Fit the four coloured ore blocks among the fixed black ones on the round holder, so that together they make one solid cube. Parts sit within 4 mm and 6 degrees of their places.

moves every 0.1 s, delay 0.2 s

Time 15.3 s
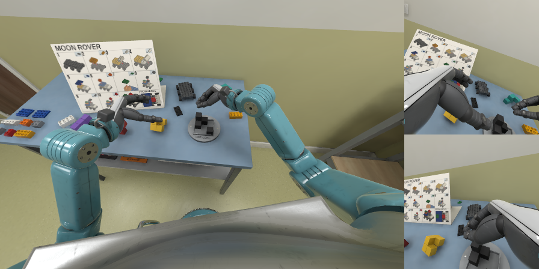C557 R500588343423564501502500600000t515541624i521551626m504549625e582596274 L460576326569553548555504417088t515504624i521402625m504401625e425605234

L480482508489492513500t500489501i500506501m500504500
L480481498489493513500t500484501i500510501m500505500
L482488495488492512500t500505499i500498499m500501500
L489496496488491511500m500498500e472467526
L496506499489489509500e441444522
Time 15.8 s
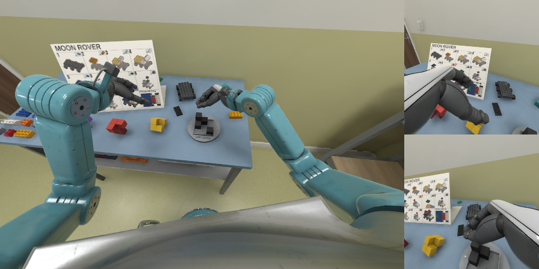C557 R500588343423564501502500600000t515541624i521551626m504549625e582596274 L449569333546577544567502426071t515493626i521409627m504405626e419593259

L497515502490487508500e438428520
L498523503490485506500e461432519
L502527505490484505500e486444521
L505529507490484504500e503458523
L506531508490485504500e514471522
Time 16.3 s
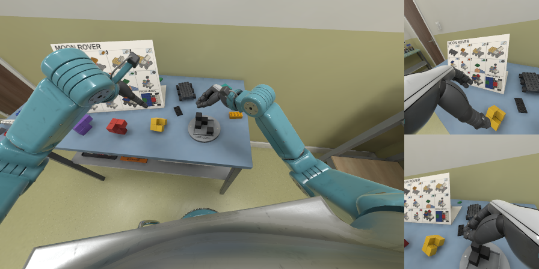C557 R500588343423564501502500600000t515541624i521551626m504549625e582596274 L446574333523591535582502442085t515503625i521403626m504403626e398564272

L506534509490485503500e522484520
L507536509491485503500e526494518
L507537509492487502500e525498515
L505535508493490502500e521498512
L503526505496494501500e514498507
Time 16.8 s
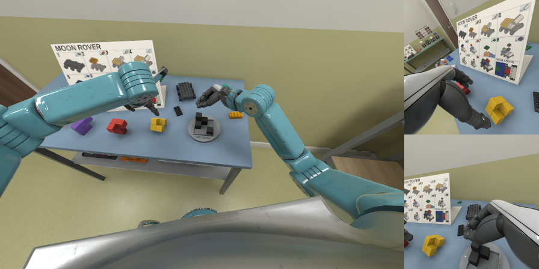C557 R500588343423564501502500600000t515541624i521551626m504549625e582596274 L448592337507597523595500469085t515503625i521403625m504403626e405551283

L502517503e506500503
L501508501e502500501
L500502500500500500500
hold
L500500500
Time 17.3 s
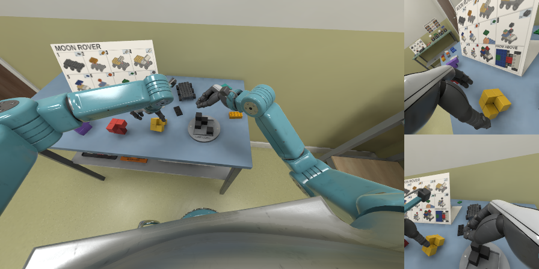C557 R500588343423564501502500600000t515541624i521551626m504549625e582596274 L449604339503598517598500479085t515503625i521403625m504403626e412550287

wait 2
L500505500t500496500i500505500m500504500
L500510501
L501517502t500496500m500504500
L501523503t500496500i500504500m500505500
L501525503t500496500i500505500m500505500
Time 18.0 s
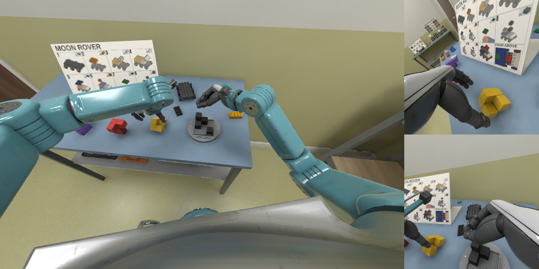C557 R500588343423564501502500600000t515541624i521551626m504549625e582596274 L449606339504598517598500479081t515501625i521406626m504405626e412551287

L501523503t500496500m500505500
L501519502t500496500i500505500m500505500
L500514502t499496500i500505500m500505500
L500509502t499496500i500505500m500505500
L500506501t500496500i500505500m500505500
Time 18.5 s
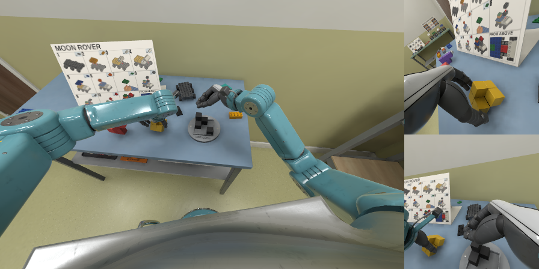C557 R500588343423564501502500600000t515541624i521551626m504549625e582596274 L450618341503599517598500479067t516495625i521413625m504412626e416557286

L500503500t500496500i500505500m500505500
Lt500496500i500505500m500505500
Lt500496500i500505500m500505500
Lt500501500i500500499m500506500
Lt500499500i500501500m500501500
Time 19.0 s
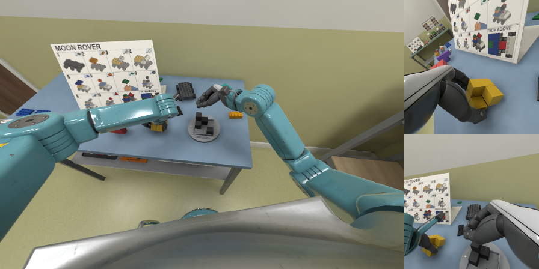C557 R500588343423564501502500600000t515541624i521551626m504549625e582596274 L450621341503598517598500479054t515489625i521421626m504420626e416559286

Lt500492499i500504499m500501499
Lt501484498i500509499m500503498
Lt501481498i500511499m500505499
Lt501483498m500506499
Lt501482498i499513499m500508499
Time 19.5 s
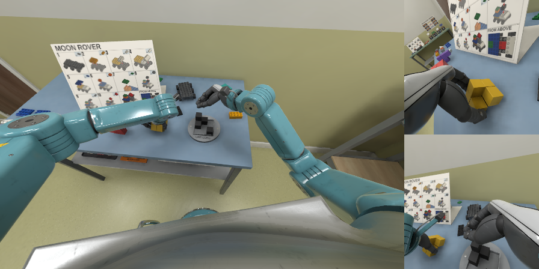C557 R500588343423564501502500600000t515541624i521551626m504549625e582596274 L450621341503598517598500479051t515488624i521422625m504422625e416559286

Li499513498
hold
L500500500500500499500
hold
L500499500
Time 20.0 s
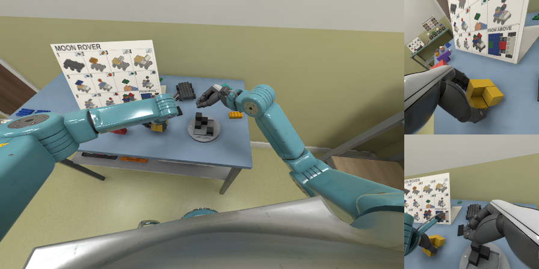C557 R500588343423564501502500600000t515541624i521551626m504549625e582596274 L450621341504598517598500479050t515488624i521423625m504423626e416559286

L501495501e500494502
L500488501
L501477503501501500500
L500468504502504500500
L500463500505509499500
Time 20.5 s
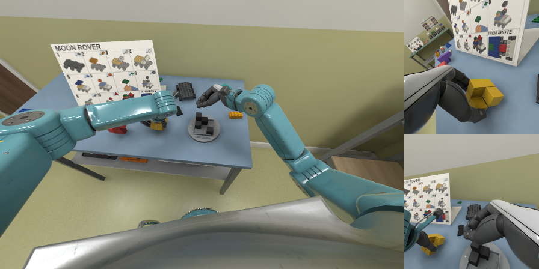C557 R500588343423564501502500600000t515541624i521551626m504549625e582596274 L450618342504598517598500479050t515488624i521423625m504423626e416557286

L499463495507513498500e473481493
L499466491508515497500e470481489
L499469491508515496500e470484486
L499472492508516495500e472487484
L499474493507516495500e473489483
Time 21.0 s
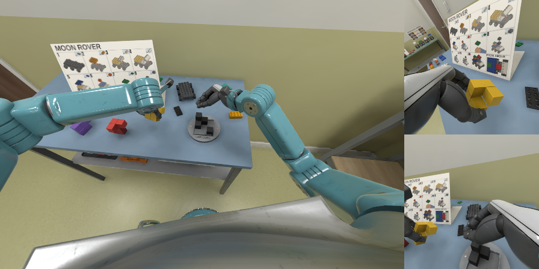C557 R500588343423564501502500600000t515541624i521551626m504549625e582596274 L450600341511596526592500461050t515488624i521423625m504423626e405548284

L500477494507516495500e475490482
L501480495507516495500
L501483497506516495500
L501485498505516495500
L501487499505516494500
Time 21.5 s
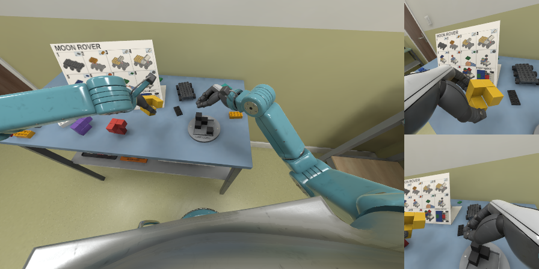C557 R500588343423564501502500600000t515541624i521551626m504549625e582596274 L451585337530589533575500433050t515488624i521423625m504423626e391542274

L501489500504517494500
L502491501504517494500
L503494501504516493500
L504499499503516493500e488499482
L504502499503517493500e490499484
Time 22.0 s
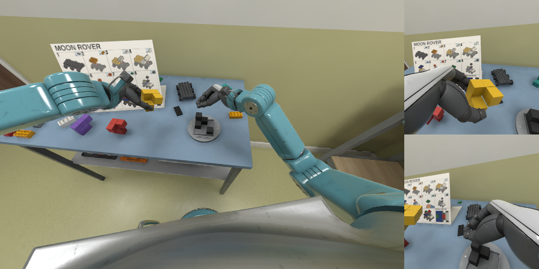C557 R500588343423564501502500600000t515541624i521551626m504549625e582596274 L453579337549583528551500414050t515488624i521423625m504423626e381541263

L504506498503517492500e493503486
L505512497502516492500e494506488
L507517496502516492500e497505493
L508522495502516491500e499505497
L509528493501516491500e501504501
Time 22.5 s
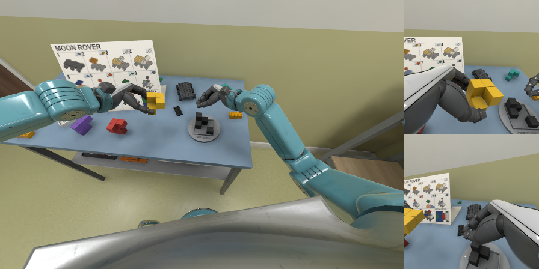C557 R500588343423564501502500600000t515541624i521551626m504549625e582596274 L456583335566574514522499402050t515488624i521423625m504423626e376542255

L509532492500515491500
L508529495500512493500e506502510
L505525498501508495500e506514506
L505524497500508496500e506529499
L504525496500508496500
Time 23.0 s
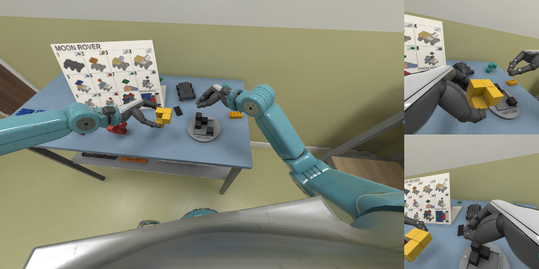C557 R500588343423564501502500600000t515541624i521551626m504549625e582596274 L461597332578563496495499400050t515488624i521423625m504423626e377544257

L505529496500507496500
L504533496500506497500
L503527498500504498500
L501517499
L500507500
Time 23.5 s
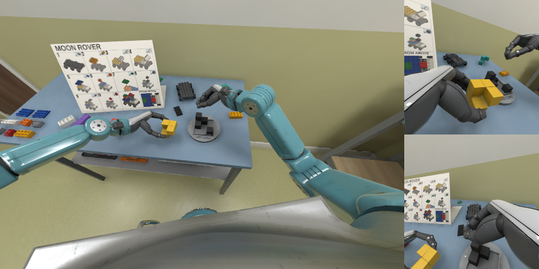C557 R500588343423564501502500600000t515541624i521551626m504549625e582596274 L463613329580558485483499401050t515488624i521423625m504423626e382562255

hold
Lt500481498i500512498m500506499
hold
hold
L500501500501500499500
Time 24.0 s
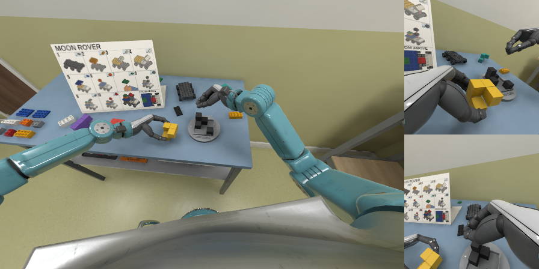C557 R500588343423564501502500600000t515541624i521551626m504549625e582596274 L463615329580557485482499402050t514488624i521423625m504423626e384567254

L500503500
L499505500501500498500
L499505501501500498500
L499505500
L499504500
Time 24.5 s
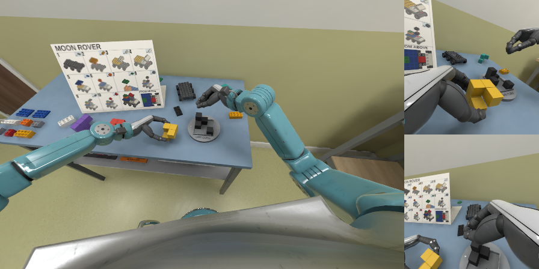C557 R500588343423564501502500600000t515541624i521551626m504549625e582596274 L463617329582556486482501402050t514488624i521423625m504423626e385569253

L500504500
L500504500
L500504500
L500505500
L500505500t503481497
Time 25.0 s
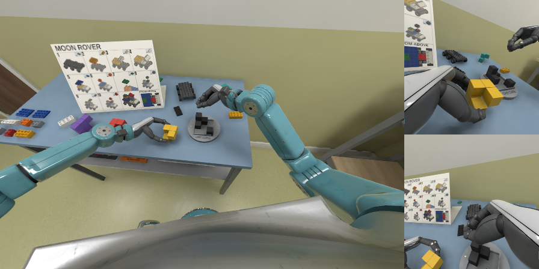C557 R500588343423564501502500600000t515541624i521551626m504549625e582596274 L463619330582556486482501402050t514488624i521423625m504423626e386571253

L500504500
L500504500
L500504500
L500505500
L500505500
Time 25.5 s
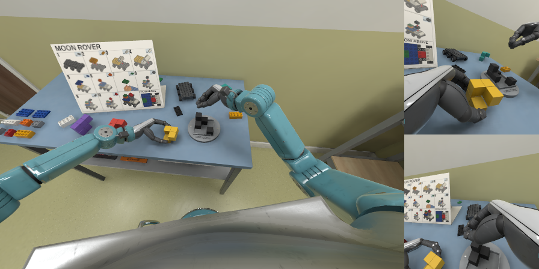C557 R500588343423564501502500600000t515541624i521551626m504549625e582596274 L463622330582556486482501402050t515488624i521423625m504423626e387573253

L500503500
L500500500
hold
hold
hold
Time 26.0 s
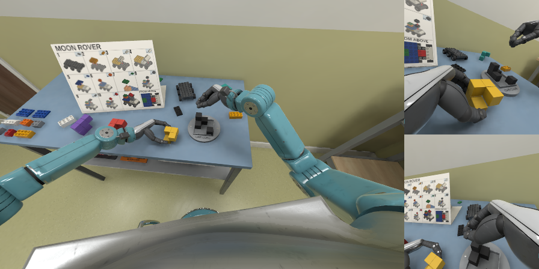C557 R500588343423564501502500600000t515541624i521551626m504549625e582596274 L463623330582556486482502402050t515488624i521423625m504423626e388574252

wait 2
Lt500483498i500511498
Lt500493499i500505499m500503499
Lt500501500i500499500m500499500
hold
Lt500501500i500498500m500498500
Lt500501500i500498500m500498500
Lt500503500i500496500m500496500
Lt500508500i500491500m500490500
Lt500505500
Lt500502500m500494500
Lt500499500
